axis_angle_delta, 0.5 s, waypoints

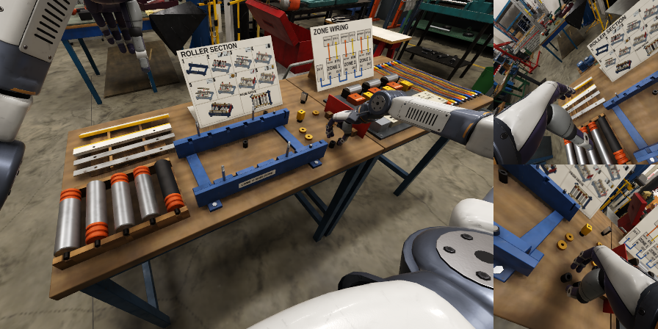R 520 -614 43, 0 0 -100, 100 0 0, 35, tips 15 22 124, 23 71 125, 7 72 125, -10 40 66, -21 39 60. L 623 -51 391, 0 0 -100, -100 0 0, 96, tips 15 12 123, 21 -106 124, 4 -106 125, -13 -107 122, -28 -104 102. Base. Camera 122 -37 548, 61 -31 -72, -45 -89 0

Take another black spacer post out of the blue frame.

right position: 0.6 0.5 10.0; rotation: -0.04 -0.04 -1.00 2.1; gripper: 3.5; thumb: 0.0 0.0 0.0; index: 0.0 0.0 0.0; middle: 0.0 0.0 0.0; ring: 0.0 0.0 0.0; little: 0.0 0.0 0.0
left position: 0.0 0.0 0.0
